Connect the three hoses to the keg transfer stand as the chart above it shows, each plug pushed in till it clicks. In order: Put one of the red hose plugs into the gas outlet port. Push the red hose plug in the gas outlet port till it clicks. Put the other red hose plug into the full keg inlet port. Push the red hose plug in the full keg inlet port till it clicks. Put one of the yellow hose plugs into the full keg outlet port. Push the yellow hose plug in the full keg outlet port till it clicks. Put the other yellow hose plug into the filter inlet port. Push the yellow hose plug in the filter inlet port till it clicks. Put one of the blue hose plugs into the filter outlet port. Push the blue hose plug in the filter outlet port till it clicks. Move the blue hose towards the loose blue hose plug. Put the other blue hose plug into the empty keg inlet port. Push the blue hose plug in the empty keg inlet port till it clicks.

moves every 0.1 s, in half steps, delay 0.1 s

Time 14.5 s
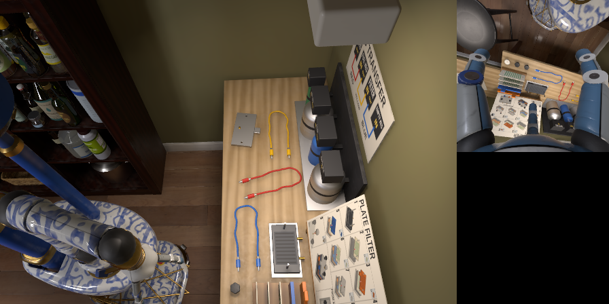C559 R428728297500600500522500598142t500418647i571541647m429541647e354683325

hold
B502502502
B506508509
B512515518
B518523527
B523530535
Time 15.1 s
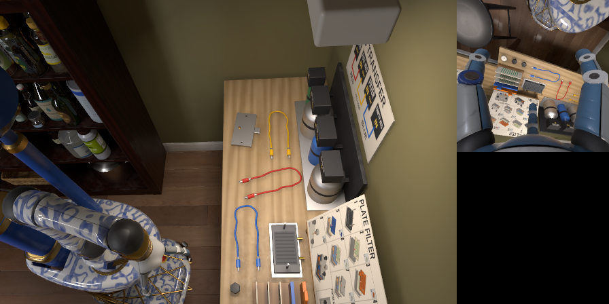C559 R433728303500600500518500598142t500418647i571541647m429541647e357683328

B527537543
B531542550
B535547555
B538552559
B539555562
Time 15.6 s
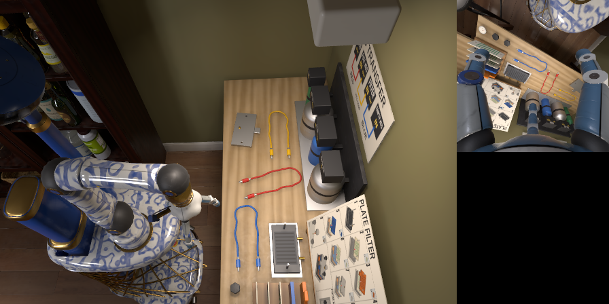C559 R457728339500600500500500600142t500418647i571541647m429541647e376683348

B540555564
B540555564
B539555563
B538553560
B536549556
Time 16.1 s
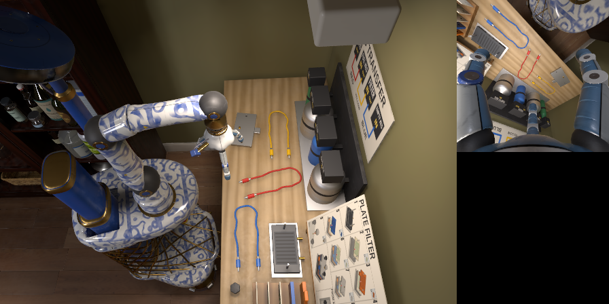C559 R477728391500600500477500597142t500418647i571541647m429541647e396683380

B533544551
B529538545
B524532538
B519526530
B514518521
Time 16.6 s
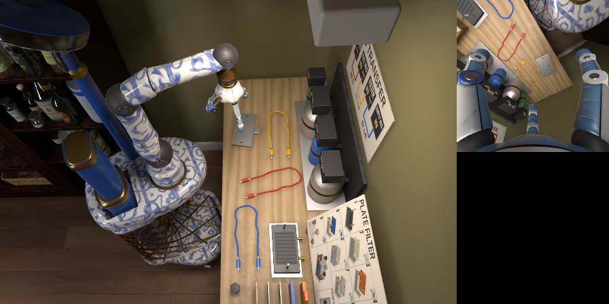C559 R483728431500600499460500592142t500418647i571541647m429541647e406683408

B508509511
hold
hold
hold
hold
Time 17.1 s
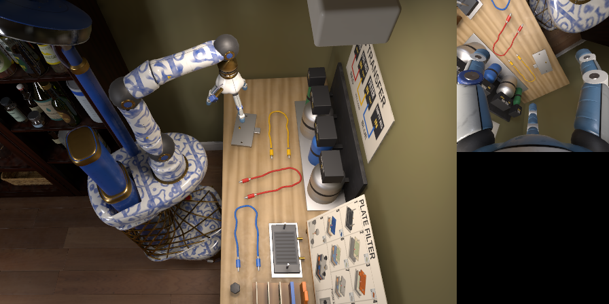C559 R484728438500600500458500591142t500418647i571541647m429541647e408683415

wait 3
Rt500502499i499500499m501500499
Rt500504501i493496502m507496502
Rt500522507i485491505m515491505
Rt500522506i485491504m515491504
Rt500522505i485491504m515491504
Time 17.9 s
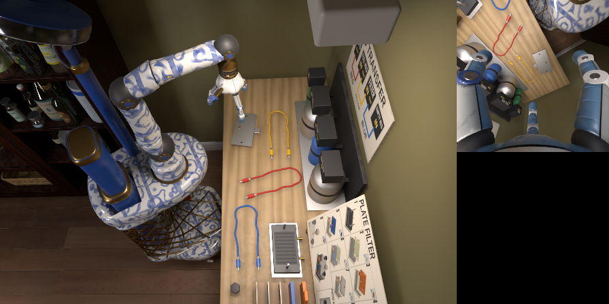C559 R484728437500600500458500591124t500431651i561535650m439535650e408683415

Rt500527501i485491502m515491502
Rt500529497i485491501m515491501
Rt500529495i485491500m515491500
Rt500527492i487493499m513493499
Rt500526489i490495499m510495499
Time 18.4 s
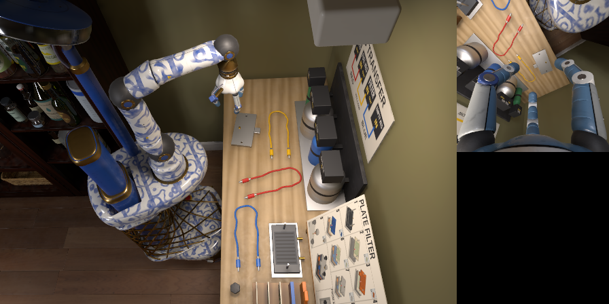C559 R484728437500600500458500591067t500470651i541523652m459523652e408683415

Rt500525487i493496498m507496498
Rt500523484i495497498m506497498
Rt500520482i496497498m505497498
R502508498502494502500t500517483i496497497m504497497
R502520496504486502500t500514485i496498497m504498497
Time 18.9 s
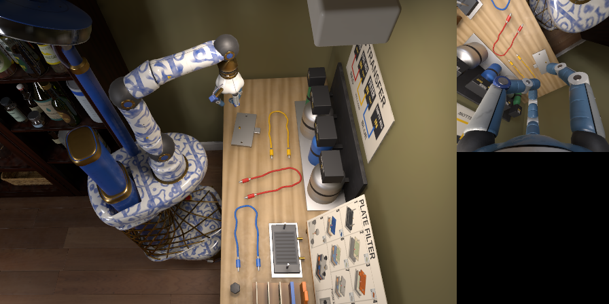C559 R484728437500600500458500591034t500508630i529517650m471517650e408683415

R505544491506478503500t500512483i496498498m503498498
R509566487506472503500t500509488i498499499
R512590481509466505500t500505492
R514604475509460507500t500502495
R515612470509452509500
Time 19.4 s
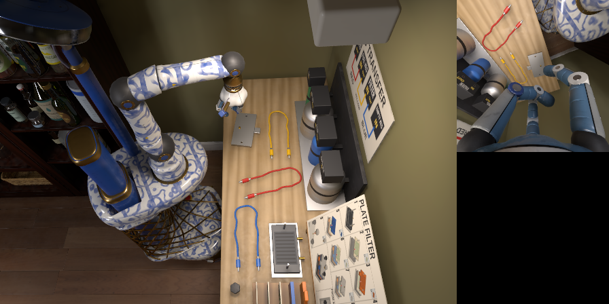C559 R486743435496600505439493579040t500527608i525514647m475514647e409683414

R515614468509448511500t500500497
R517614468509444513500t500500497
R517610470509444513500t500500496
R514586479507456509500t500500496
R509560485503470506500t500500497
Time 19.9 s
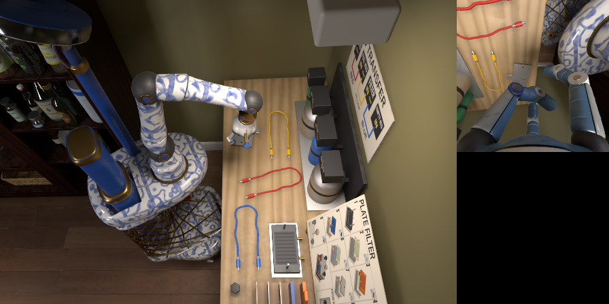C559 R490776426478597508410477536040t500527601i525514647m475514647e430685421

R507546487500476504500
R509546489500478504500e540512502
R509548489501478506500t500500501e544512478
R509560485501476506500e553518451
R508572481501472508500t500501502e560526440
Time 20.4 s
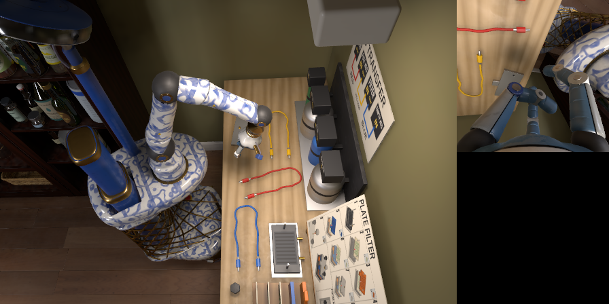C559 R491788423472596504406471517040t500527599i525514647m475514647e439687421

R508580483501468508500t500501502e568534439
R510594483501466508500e577546444
R510602483501466508500t500500501e582556454
R507596487499470508500e573556469
R503578492499476506500e558548480
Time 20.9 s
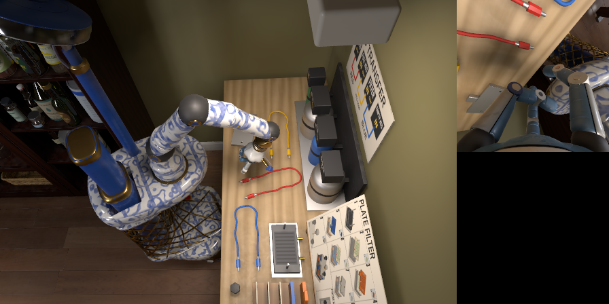C559 R494812417463593495408463488041t500529602i525514647m475514647e460698405

R502556496498482502500e539536484
R500534498498488500500e525526484
R500516500500494500500
R500504500500498500500
hold
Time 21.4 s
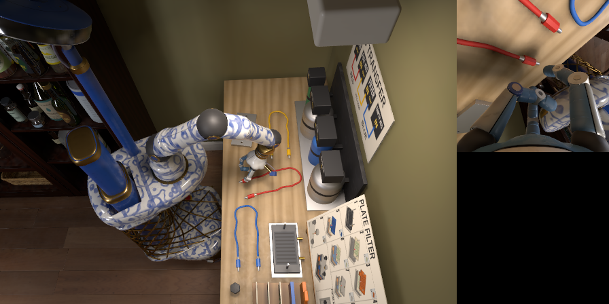C559 R494826416461591489412459475041t500528602i525514647m475514647e470708400

hold
R504516498e511516489
R508536495e524534478
R508548495e530544473
R506550497500500500500e530544475
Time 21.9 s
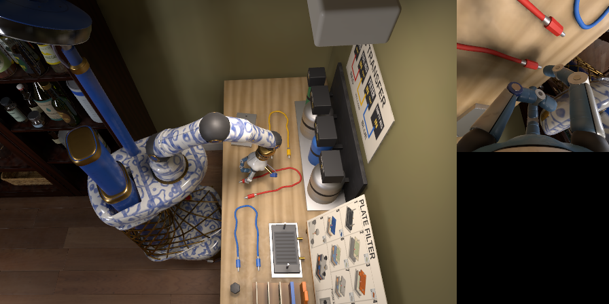C559 R495831415461591489412459475040t500528602i525514647m475514647e474714397

R504542500e525536486
R502528500
R500514500
hold
hold
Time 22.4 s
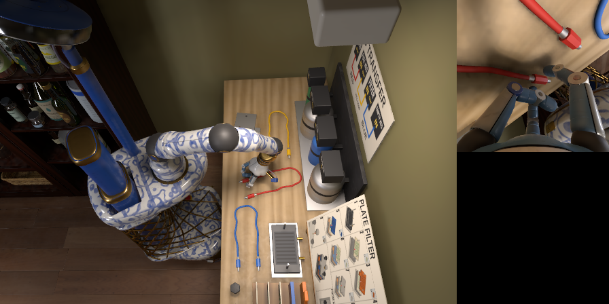C559 R496839415460591489412459475041t500528602i525514647m475514647e478719395

hold
Ri492496500m508496500
Ri490495498m510494498
Ri487492494m513492494
Ri487492493m513492493
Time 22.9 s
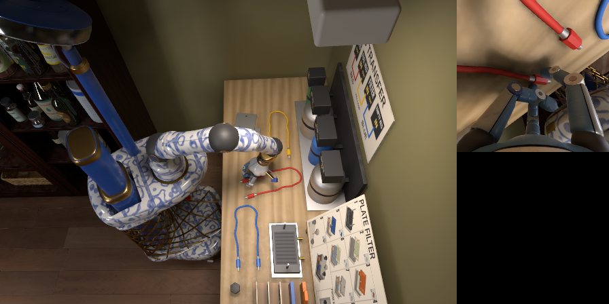C559 R496839415461591488412459475027t500528602i516509645m484509645e478719395

Ri487492493m513493493
Ri487494492m514495492
Ri486497492m514497492
Rm514498493
Ri487499494
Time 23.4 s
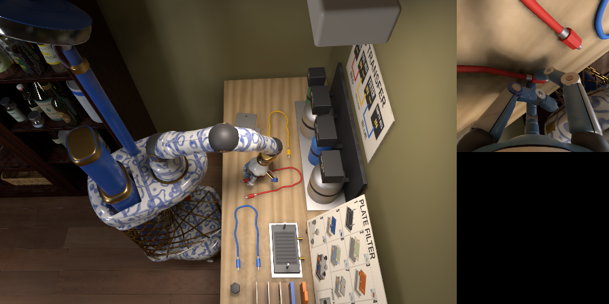C559 R496839415461591488412459475021t500528602i513504642m487504642e478719395

hold
Rt500500498
hold
Rt500499498i504503499m496503499
Ri506504499m494504499
hold
Ri506503498m494503498
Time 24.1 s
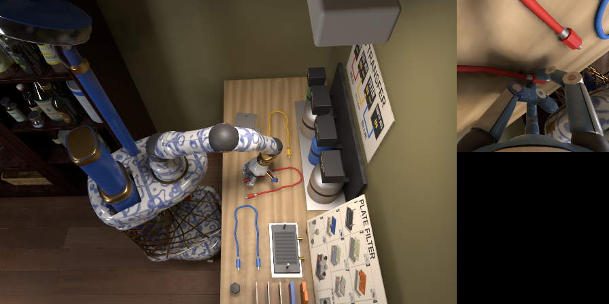C559 R496839415461591488412459475024t500528600i516505641m485506641e478719395

Rt500501501i510507503m490507503
Ri507506504m493506504
Rt500501502i501504504m498504504
Ri499502503m500502503
Ri499501502
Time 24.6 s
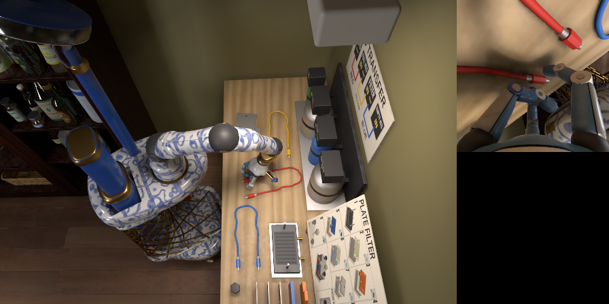C559 R496839415461591488412459475041t500528601i526513644m475513644e478719395

Rm500501502
hold
hold
R504500502
R510500501
R508500501
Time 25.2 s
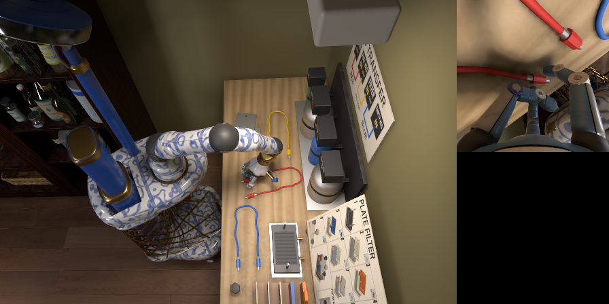C559 R497839415461591488412459475041t500528602i525514646m475514647e478719395

hold
R500500500
hold
Ri493497501m508495500
Ri490495498m510494498
Ri487492494m513492494
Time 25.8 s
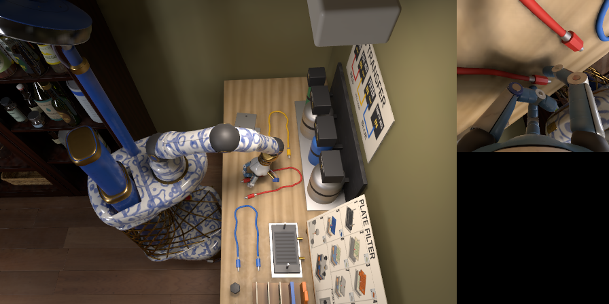C559 R497839415461591488412459475036t500528602i522513647m479512647e478720395

Ri487492493m513492493
Ri488493493m513493492
Ri487494492m513495492
Ri486496492m514497492
Ri486498493m513498494
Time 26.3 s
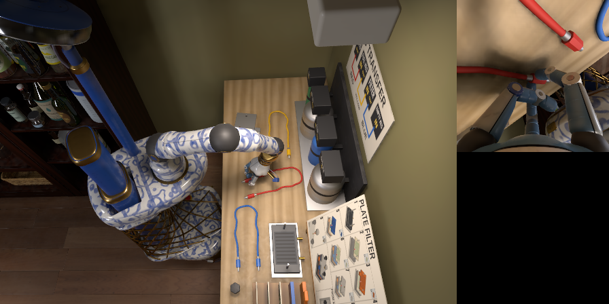C559 R497839415461591488412459475022t500529602i514504642m487504642e478720395

Rt500500499
Rt500499498
hold
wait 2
Rt500501501i504503499m496503499
Rt500501502i506504499m494504499
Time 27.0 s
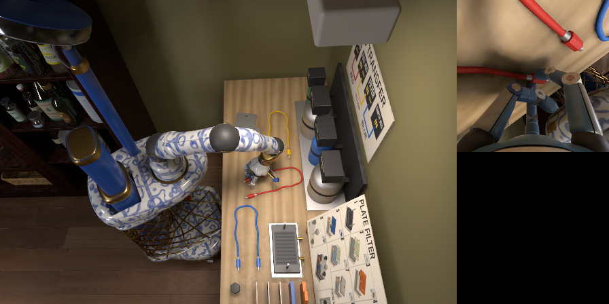C559 R497839415461591488412459475021t500528601i514504641m487504642e478720395

hold
Rt500499498i506503498m494503498
Ri509507503m490507503
Ri505506504m493506504
Ri501503503m498504503
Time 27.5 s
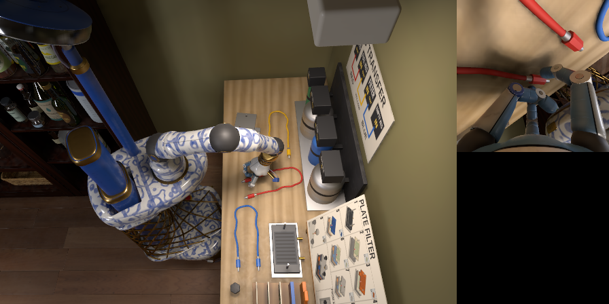C559 R497839415461591488412459475036t500527600i524511641m477511642e478720395

Ri499501503m500502503
Ri500501503m500501503
Rt500501501
Rt500501502
Rt500501502
Rt500500502
R506500501t500500501
R510500501
hold
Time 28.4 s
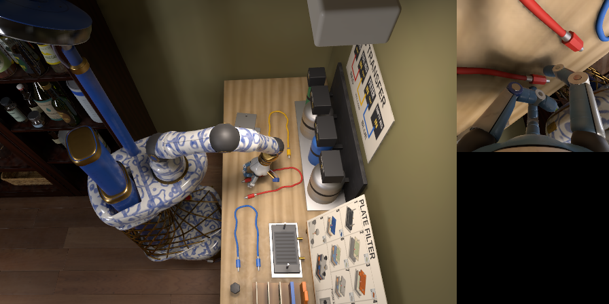C559 R498839415461591488412459475041t500528602i525514646m475514647e479720395

R502500500
hold
hold
Ri492496500m508496500
Ri491495498m510495498
Ri487492494m514492494
